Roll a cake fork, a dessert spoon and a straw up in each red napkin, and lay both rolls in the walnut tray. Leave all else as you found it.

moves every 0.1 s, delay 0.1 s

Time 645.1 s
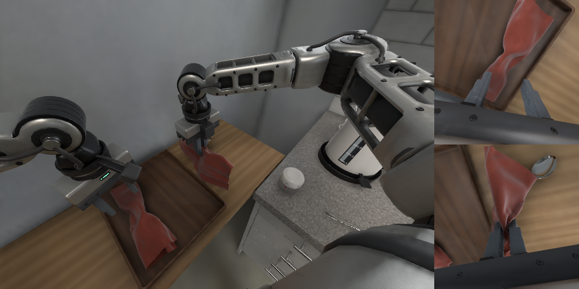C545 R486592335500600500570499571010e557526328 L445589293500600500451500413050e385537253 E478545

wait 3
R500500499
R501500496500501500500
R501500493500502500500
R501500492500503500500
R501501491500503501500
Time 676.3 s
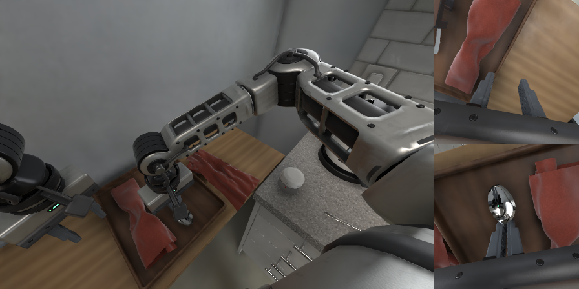C545 R471608298500600500430500428005e533532327 L433588280500600500451500413041e376536236 E478545

R500500500500500500507
hold
hold
R500499500500500500510
hold
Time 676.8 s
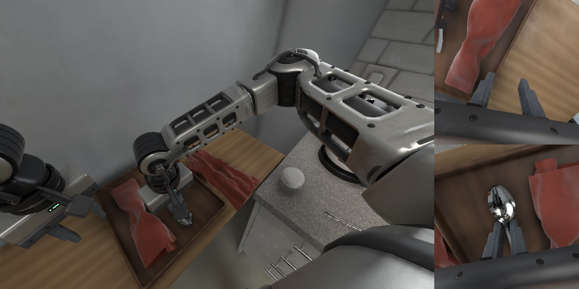C545 R471608298500600500430500428018e533532327 L433588280500600500451500413041e376536236 E478545

R500496501500500500506
R500492501
R501486502
R504479504
R509477508500500500505
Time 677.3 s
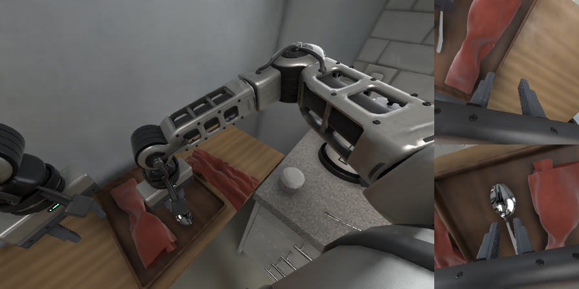C545 R472602299500600500430500429024e536528327 L434588280500600500451500413041e376536236 E478545

R514479514
R513486513
R506494506
R501499501
hold
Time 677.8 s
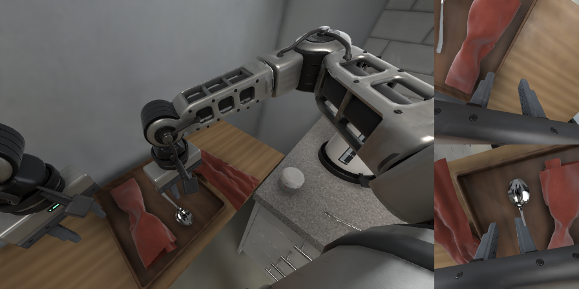C545 R476596304500600500430500429029e542525328 L434588280500600500451500413041e376536236 E478545

hold
R503500502500500500503
R507501505
R511501508500500500495
R514501510500500500494
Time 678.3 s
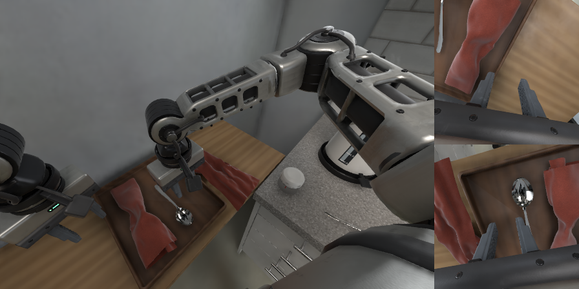C545 R479596306500600500430500429026e546525328 L433588280500600500451500413041e376536236 E478545

R517501512
R518502513
R519502512
R518502512500500500497
R518505512500500500507
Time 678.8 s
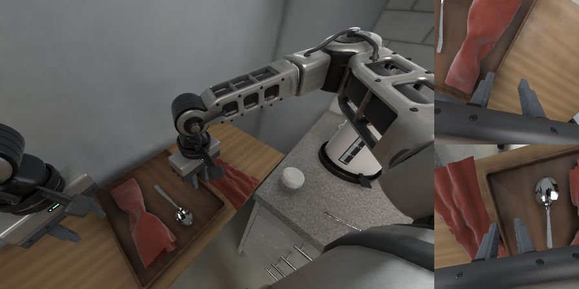C545 R488597312500600500430500429023e557525328 L433588280500600500451500413041e376536236 E478545

R518509512
R516511511
R514510509
R510508507
R507506504501500500503e505498499
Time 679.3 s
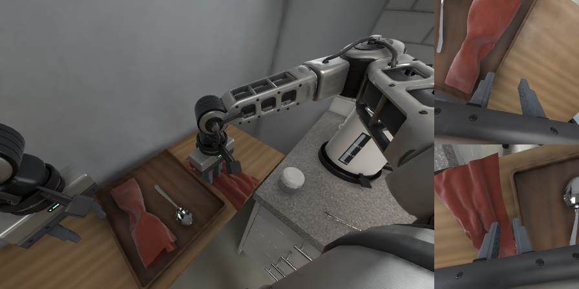C545 R496602318500600500430500428023e566528327 L433588280500600500451500413041e376536236 E478545

R504503502e501499499
R501501501500500500495e501499500 Le500498501
hold
hold
hold
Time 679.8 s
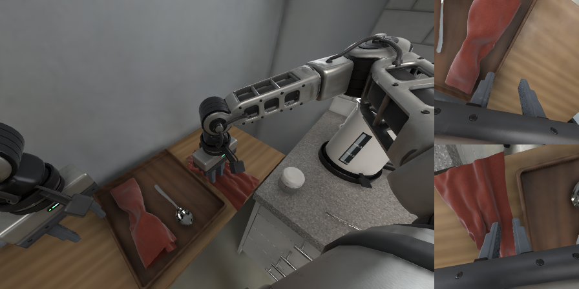C545 R497602318500600500430500428021e566527326 L434588280500600500451500413041e376535236 E478545

hold
R501504501
R501508503
R501510504
R501510503
R501510501
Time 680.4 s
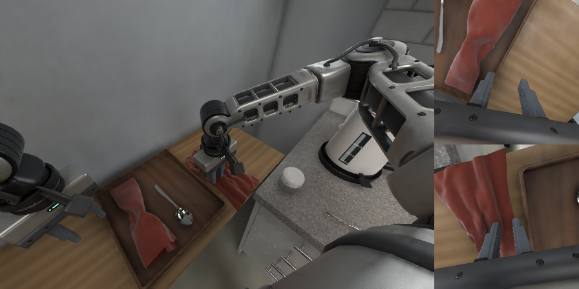C545 R498606320500600500430500428021e566529326 L434588280500600500451500413041e376535236 E478545

R500509500
hold
hold
R500500500
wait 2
R500501500
R500503500
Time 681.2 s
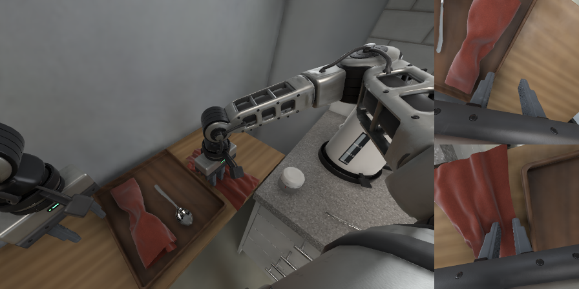C545 R498609320500600500430500428021e566530327 L433588280500600500451500413041e376535236 E478545

R500503500
R500503500
R500503500
R500503500500500500496
R500503501
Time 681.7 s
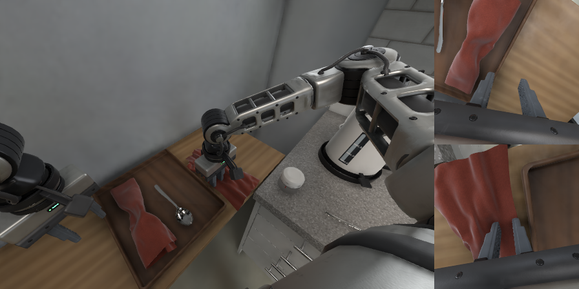C545 R498610320500600500430500428021e566531327 L433588280500600500451500413041e376535236 E478545

R501503501500500500494
R501504501
R502503501500500500497
hold
R502503501
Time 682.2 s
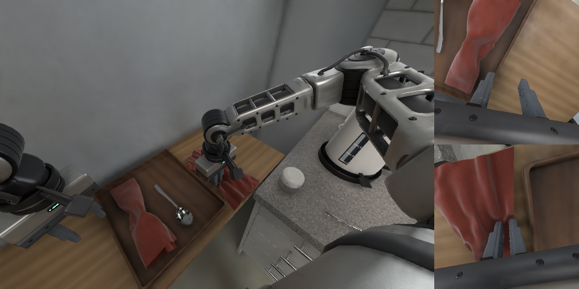C545 R498610320500600500430500428010e566531327 L434588280500600500451500413041e376535236 E478545

R502503502
R502503502499500499497
R502503502
R502503501500500500500
hold
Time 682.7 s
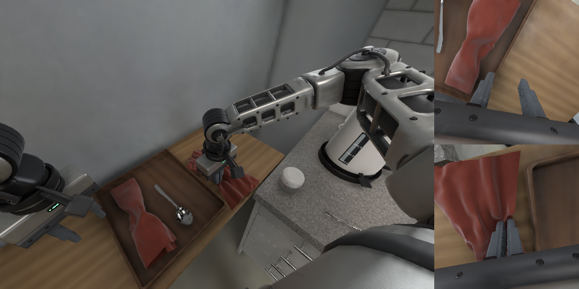C545 R499610321500600500430500428005e567531327 L434588280500600500451500413041e376535236 E478545

R503503502500501500497
hold
R502503501
R502503501
R502503502
